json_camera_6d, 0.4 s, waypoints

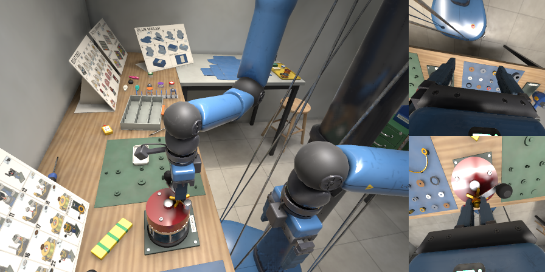R -64 144 579, -9 78 61, -22 -62 75, 19. L 159 221 481, -9 79 61, 21 61 -76, 94. Base. Camera 645, 9 -79 -61
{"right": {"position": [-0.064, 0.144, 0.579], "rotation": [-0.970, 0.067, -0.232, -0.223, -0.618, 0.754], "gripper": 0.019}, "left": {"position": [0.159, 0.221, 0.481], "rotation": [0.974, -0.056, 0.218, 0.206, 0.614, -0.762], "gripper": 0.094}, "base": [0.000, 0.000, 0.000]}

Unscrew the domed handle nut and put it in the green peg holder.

{"right": {"position": [-0.064, 0.145, 0.580], "rotation": [-0.972, 0.064, -0.227, -0.217, -0.618, 0.755], "gripper": 0.033}, "left": {"position": [0.159, 0.222, 0.480], "rotation": [0.974, -0.056, 0.218, 0.206, 0.614, -0.762], "gripper": 0.094}, "base": [0.000, 0.000, 0.000]}
